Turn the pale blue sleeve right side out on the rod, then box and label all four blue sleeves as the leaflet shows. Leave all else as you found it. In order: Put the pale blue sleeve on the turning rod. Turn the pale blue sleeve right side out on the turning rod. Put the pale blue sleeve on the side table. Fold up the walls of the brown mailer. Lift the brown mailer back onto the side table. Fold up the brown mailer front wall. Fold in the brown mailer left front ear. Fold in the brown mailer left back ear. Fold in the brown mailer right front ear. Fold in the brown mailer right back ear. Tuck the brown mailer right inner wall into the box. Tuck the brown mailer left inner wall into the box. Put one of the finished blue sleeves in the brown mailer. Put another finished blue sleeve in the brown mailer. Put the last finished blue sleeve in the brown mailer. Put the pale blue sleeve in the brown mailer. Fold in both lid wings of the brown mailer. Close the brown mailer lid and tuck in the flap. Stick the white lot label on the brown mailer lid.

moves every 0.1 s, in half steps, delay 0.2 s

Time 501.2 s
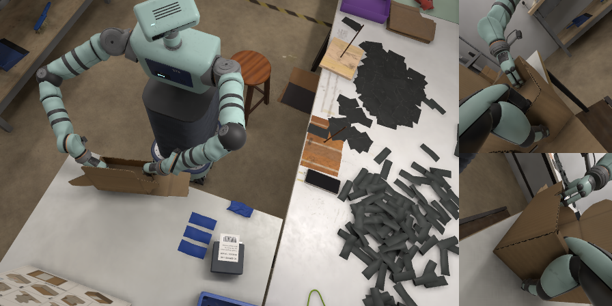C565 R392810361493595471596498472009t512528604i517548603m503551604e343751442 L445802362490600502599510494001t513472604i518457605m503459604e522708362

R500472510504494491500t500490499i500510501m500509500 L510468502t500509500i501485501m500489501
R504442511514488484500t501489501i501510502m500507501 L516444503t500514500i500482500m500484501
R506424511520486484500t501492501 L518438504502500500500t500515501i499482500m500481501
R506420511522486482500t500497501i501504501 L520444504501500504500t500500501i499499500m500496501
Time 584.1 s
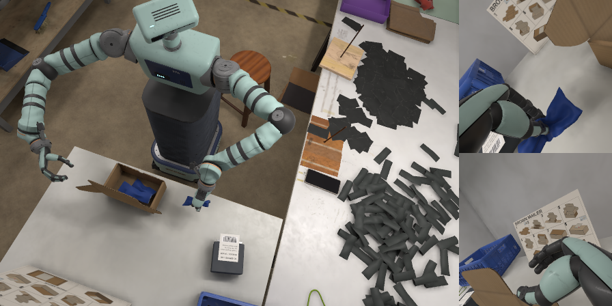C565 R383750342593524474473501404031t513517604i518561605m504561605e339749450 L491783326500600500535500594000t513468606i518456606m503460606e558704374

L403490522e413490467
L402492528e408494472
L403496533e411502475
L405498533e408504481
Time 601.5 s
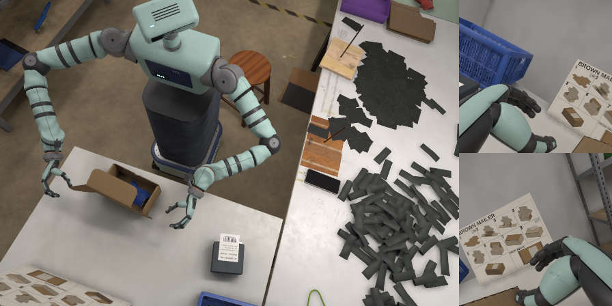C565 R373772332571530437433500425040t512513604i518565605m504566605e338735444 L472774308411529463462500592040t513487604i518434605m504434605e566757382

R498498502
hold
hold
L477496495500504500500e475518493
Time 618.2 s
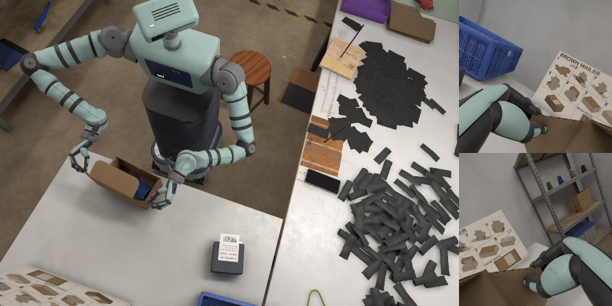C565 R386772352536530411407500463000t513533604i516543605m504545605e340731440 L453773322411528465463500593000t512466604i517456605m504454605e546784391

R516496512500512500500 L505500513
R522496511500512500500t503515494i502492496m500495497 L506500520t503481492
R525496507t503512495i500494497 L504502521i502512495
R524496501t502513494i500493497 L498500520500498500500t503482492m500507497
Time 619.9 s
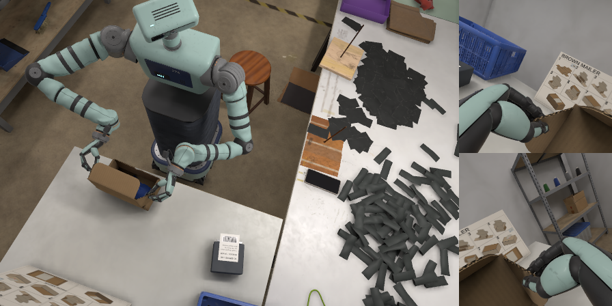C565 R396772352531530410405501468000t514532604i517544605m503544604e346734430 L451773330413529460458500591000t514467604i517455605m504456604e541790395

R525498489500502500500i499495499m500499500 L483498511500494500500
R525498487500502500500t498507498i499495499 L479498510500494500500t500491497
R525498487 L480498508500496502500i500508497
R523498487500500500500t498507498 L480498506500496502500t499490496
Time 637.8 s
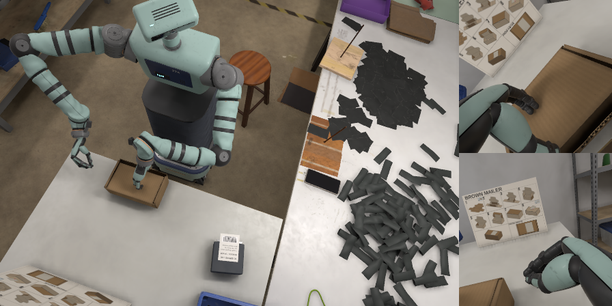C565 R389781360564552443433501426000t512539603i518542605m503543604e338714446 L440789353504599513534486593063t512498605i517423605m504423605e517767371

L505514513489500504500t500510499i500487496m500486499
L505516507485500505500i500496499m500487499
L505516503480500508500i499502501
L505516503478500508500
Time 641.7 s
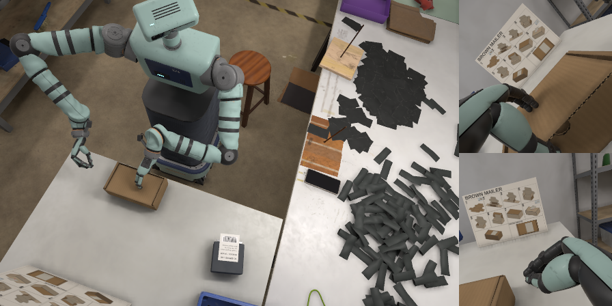C565 R389781360564552443433501426000t512539603i518542605m503543604e339715446 L440793353491597478534524591063t513498605i518424605m504420605e524772375

R545520557489530494500i498480489
R550524564489534494500
R555526559489534494500
R566526547487534493500 L502514498
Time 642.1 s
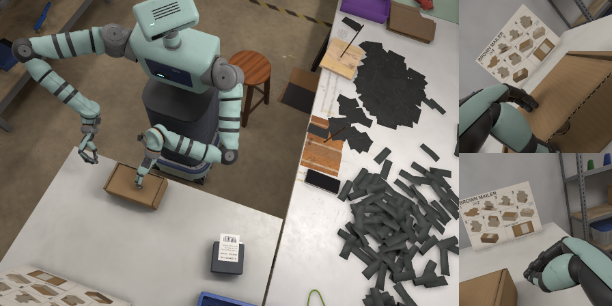C565 R395784369555547431422499437000t511542602i517539604m502542604e340724441 L440793353490597478534524591062t513498605i518425605m504421604e524772375

R579528531487534493500e573608405
R592530509489532494500
R600528493491530494500
R593528485493524492500e599610460
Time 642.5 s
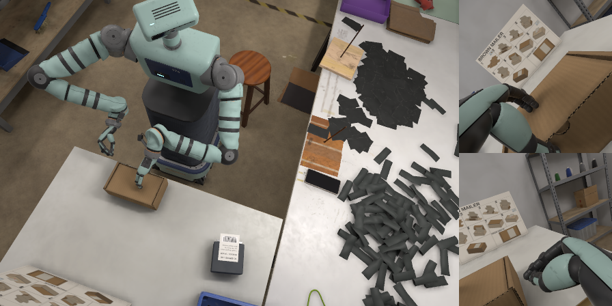C565 R409790377538538415409498459000t510542602i517539604m502542604e354746422 L440793353490597477534524591062t513498605i518425605m504421604e524772375

R572522478495518495500e568598498
R536514473e537560510
R514508474e511522506
Re502506502
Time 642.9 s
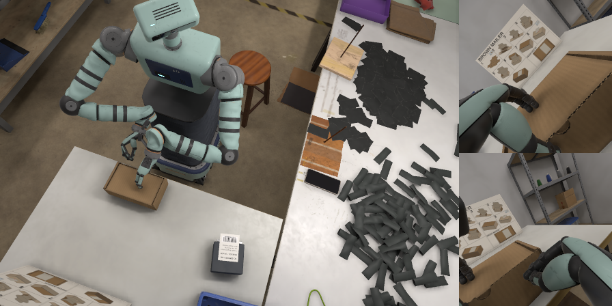C565 R426795373525533409403501474000t510542602i517539603m502542604e370765418 L440793353490597478534524591061t513498605i518425605m504422604e524772375

R499498496
hold
hold
hold
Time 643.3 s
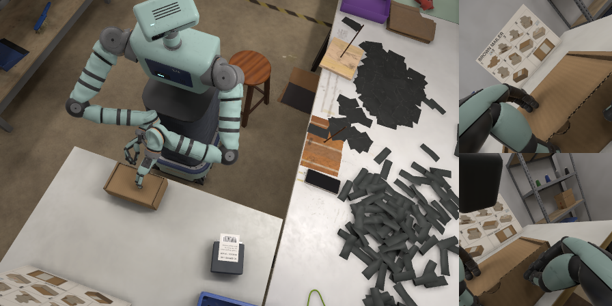C565 R427796370525532409403501474000t510542602i517539603m502542604e370766419 L440793353490597478534524591061t513497605i518425605m504422604e524772375

hold
R500500498
hold
hold
R500498500
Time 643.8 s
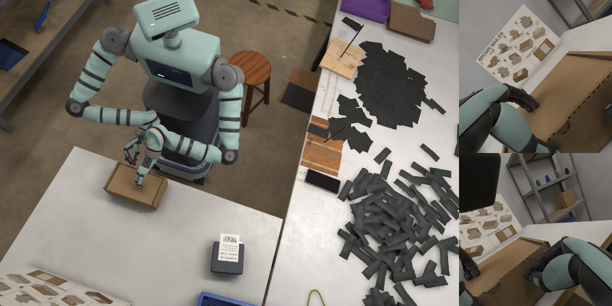C565 R426796370525532409403500474000t510542602i517539603m502542604e370765419 L440793353490597478534525591061t513497605i518425605m504422604e524772375

R498498498
R499498496
R499498494
R499498494 Lt500488500i499512500m499507501
R499498496
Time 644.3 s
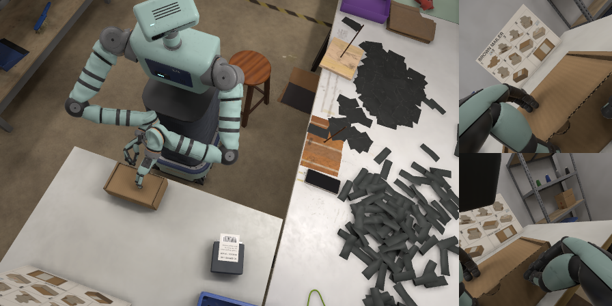C565 R426796369525532409403501474000t510542602i517539603m502542604e370765418 L440793353490597478534525591061t513497605i518425605m504422604e524772375

R499498496
R497498493 L502516498
R497498493
R499498494
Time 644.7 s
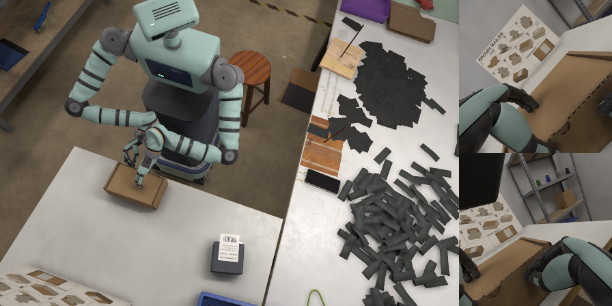C565 R426796368525532409403501474000t510542602i517539603m502542604e369765418 L440793353490597477534525591061t513497605i518426605m504422605e524772375

R499500494
R499500494
R499498494
R499498494
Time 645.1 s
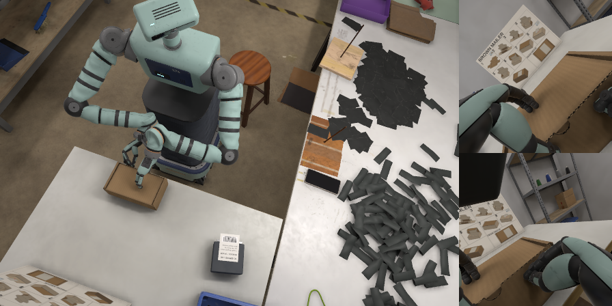C565 R425796367525532409403501474000t510542602i517538603m502542604e369764418 L440793353490597477534525591061t513497605i518426605m504422605e524772375

hold
hold
hold
R501498506 L502514500
R496494518e488514518 L502512500
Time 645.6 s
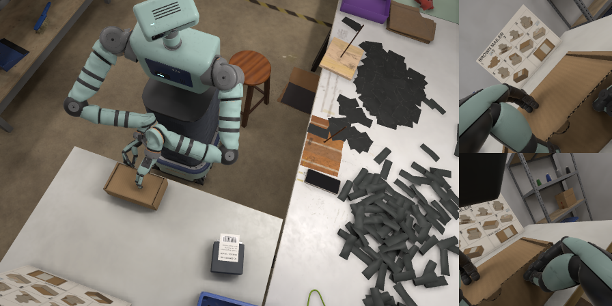C565 R425796367525532409403501474000t510542602i517538603m502542604e369764418 L440793353490597477534525591061t513497605i518426605m504422605e524772375

R479484524504492501500e460502534
R458472526505482503500 L502510500
R441464526507474506500 L502508500t500492500i500508500m500505500
R436462523509472508500 L502504502t500499500i500501501m500502500
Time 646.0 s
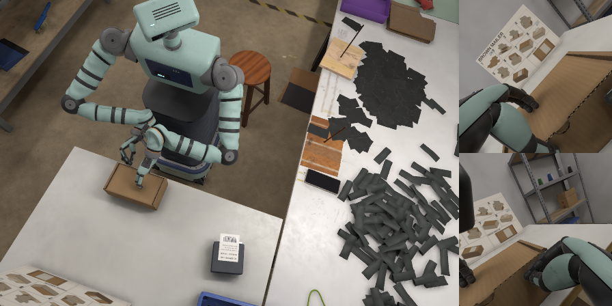C565 R420793371530535411405500468000t510542602i517538603m502542604e361762424 L440793353490597478534524591060t513497605i518426605m504422605e524772375

R443466510509470508500 L502502502t500506500i500493501m500497501
R452470494511470506500 L502498502t500503500i500495501m500500501
R463474474511470506500 L502484502t500504500i500494500m500498501
R472476457511468506500 L502468502t500500499i500499499m499500500
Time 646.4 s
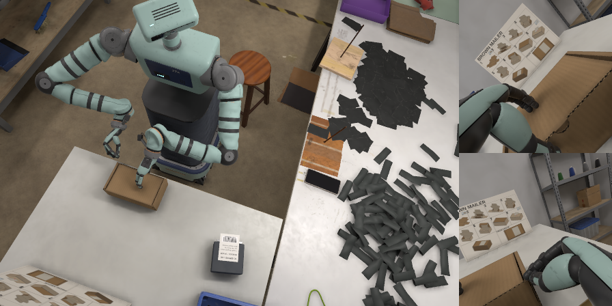C565 R408787373547543423415498448000t510542602i517538603m502542604e343743437 L440793353491597479534523591067t513500605i518421606m504421605e524772375

R476478448510468508500 L504460499t500497500i500501500m500502500
R479478442510468508500 L511460494498498500500t500492501i500504501m500504500e500484490
R482478439510468508500 L533468480491496502500t500497500i500504500e527482489
R483478443511470506500e506446489 L555476465485494503500t500498500i500501500m500500499e557482494
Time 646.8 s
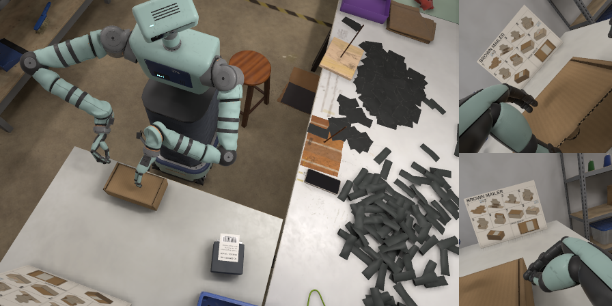C565 R403783363560552439430499429000t510542602i517538603m502542604e339729442 L441786352492597479533522592064t513498605i518421606m504422606e523771374

R491484465507480506500e507462487 L575484453481492504500t500495500i500502500m500501500e580482501
R499492487e504486493 L590490450480490506500t500498500i500501500m500505500e597476506
Re501500494 L592492450478490506500t500497499i500506499e599472513
L591492448478490506500t500498500i500509500m500505500e594470518
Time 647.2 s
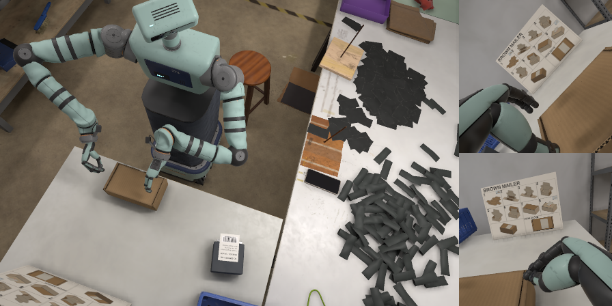C565 R401780355567557452441501419000t510542602i517538603m502542604e339721441 L456782342490594466527535589056t513493605i518424606m504425605e539766374

L591496448478490506500t500497500i500504500m500505500e591468525
L592502450476490505500t500496500i500505500m500505500e586468530
L595504455477492503500t500496500i500504500m500505500e582466538
L598506462477492503500t500496500i500505500m500505500e575468542
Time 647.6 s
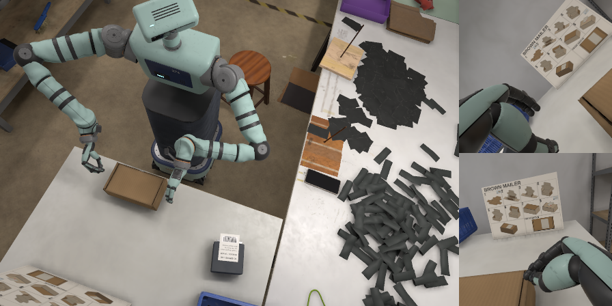C565 R401780355567557452441501419000t510542602i517538603m502542604e340721441 L476781330489586450519551584047t513490605i518431606m504431605e560759379

L599510468474492505500t500496500i500504500m500504500e568470545
L598516472474492505500t500496500i500504500m500504500e558478545
L598518472475492503500t500496500e548480543
L600516472473492502500t500496499i500504499e540482541
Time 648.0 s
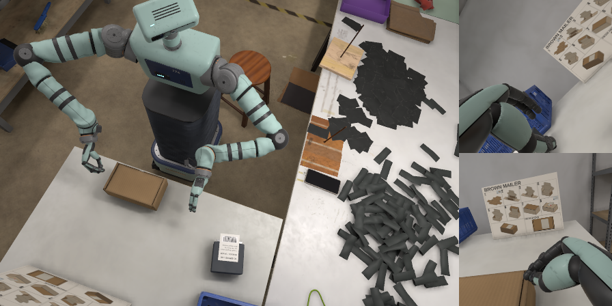C565 R401780355567557452441501419000t510542602i517538603m502542604e340721441 L498784321489575435513566574036t513486605i518437606m504437605e575752389

L604518473473492502500t500499500i500502500m500502500e534486540
L604520473473494502500t500499500i500502500e525494534
L592522470477494503500t500495499i500504499m500502499e513508523
L572524470481494502500t500499500i500501500m500501500e503520513
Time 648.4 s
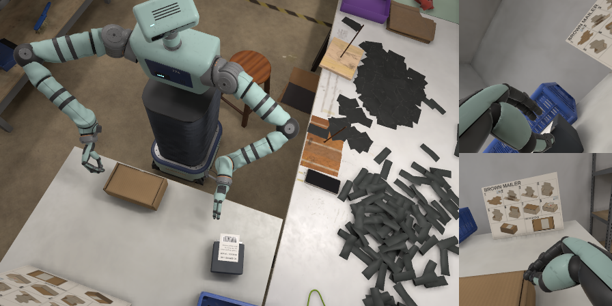C565 R401780355567557452441501419000t510542602i517538603m502542604e340721441 L521788314491561421508580560031t513483604i517440605m504439605e584748398

L542526468487496501500t500496500i500503500m500502500e490528498
L515526466t500500501i500499500m500501500
L500516480t500497500i500502500m500501500
Lt500501500i500498500
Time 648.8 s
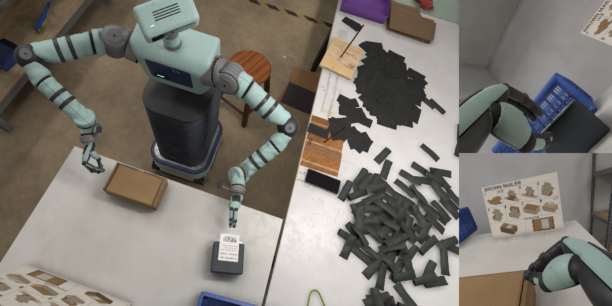C565 R401780355567557452441501419000t510542602i517538603m502542604e340721441 L531794307492553415505585552025t513480604i517443605m504441605e583753399

hold
hold
hold
hold
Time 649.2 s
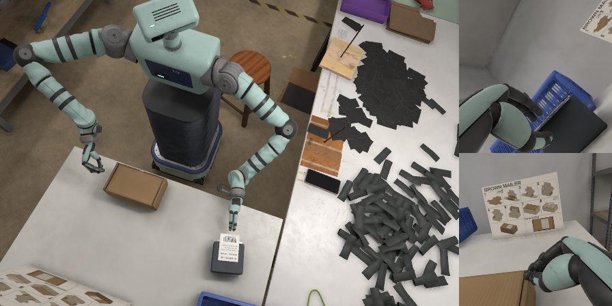C565 R401780355567557452441501419000t510542602i517538603m502542604e340721441 L531795306493553415505585553027t513480604i517441605m504441605e582753398

R499498504
hold
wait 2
L498496489t500499500
L495496476
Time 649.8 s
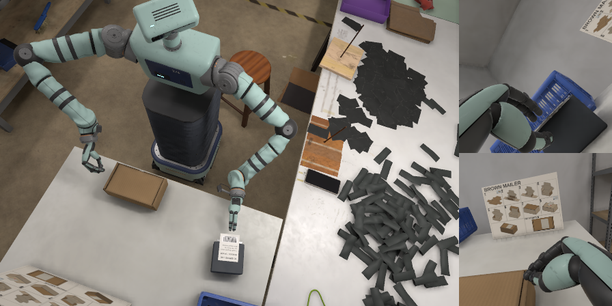C565 R401780355567557452441501419000t510542602i517538603m502542604e339721441 L531795306493553415505585553027t513480604i518441605m504441605e582753398

L494496470i500501500
L494498472i500499500
L496496472i500501500m500501500
L497496475
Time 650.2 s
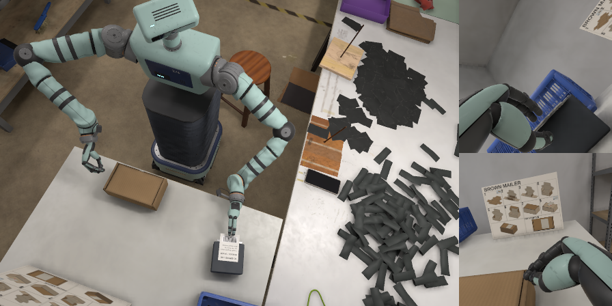C565 R401781355567557452441501419000t510542602i517538603m502542604e339721441 L530795300493553415505585552026t513480604i517441605m504441605e579755395

L497496487
hold
L500496502
Lt500497500i500502500m500503500
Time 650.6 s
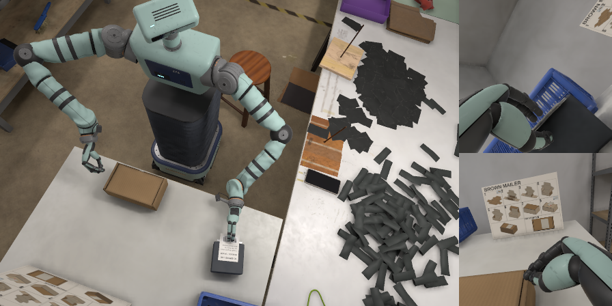C565 R401780355567557452441501419000t510542602i517538603m502542604e339721441 L529795296493553415505585553025t513480604i517442605m504442605e577756394

Lt500495500i500504500m500505500
Li500504500m500505500
Lt500496500i500504500
Lt500497499
Lt500499500
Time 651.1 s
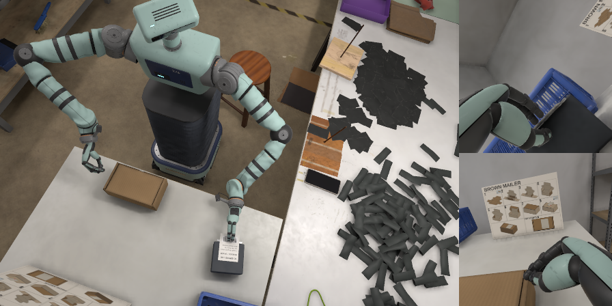C565 R401781355567557452441501419000t510542602i517538603m502542604e339721441 L529795296493553415505585553015t513475604i517446605m504447605e577756394

Lt500498500i500502500m500501500
Lt500494499i500504499m500503499
Lt500497500i500504500m500505500
Lt500497500
Lt499498501i500499500m500499500
Lt499497501
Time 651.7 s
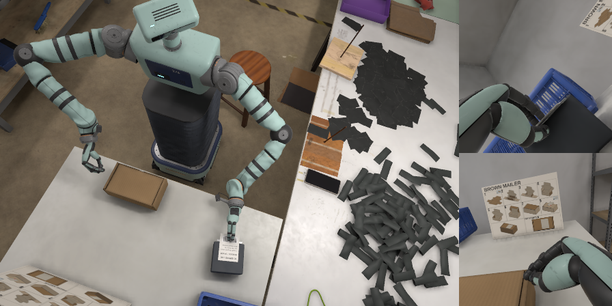C565 R401780355567557452441501419000t510542602i517538603m502542604e339721441 L529794296493553415505585552007t513470604i517450605m504450605e577756394

Lt500496500
R500496502 Lt500495500
Lt501496498i500503499m500502499
Lt501494497i500505499m500503499
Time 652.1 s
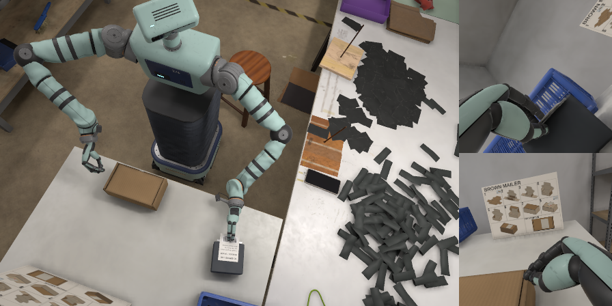C565 R401781355567557452441501419000t510542602i517538603m502542604e339721441 L529795296493553415505585553005t513466605i518449605m504449605e577756394

Lt501494497i500506498m500504499
Lt500495498i500506498m500504499
Lt500494498i500507498m500505499
hold
